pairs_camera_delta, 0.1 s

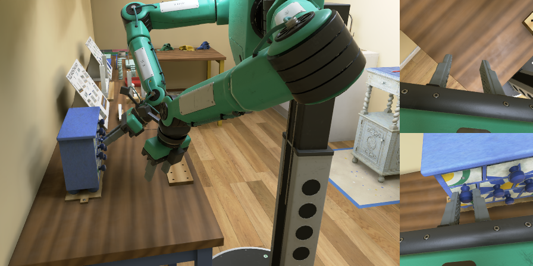R -294 21 1106, -80 59 7, -20 -38 91, 20. L -110 101 897, -32 72 62, 68 -27 68, 46. Base. Camera 625, 1 -92 -39

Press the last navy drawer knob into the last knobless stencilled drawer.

R: position x=-2 y=+0 z=+0 grip=-10 | L: position x=+0 y=+0 z=+0 | base forward=+0 left=+0 turn_left=+0.0
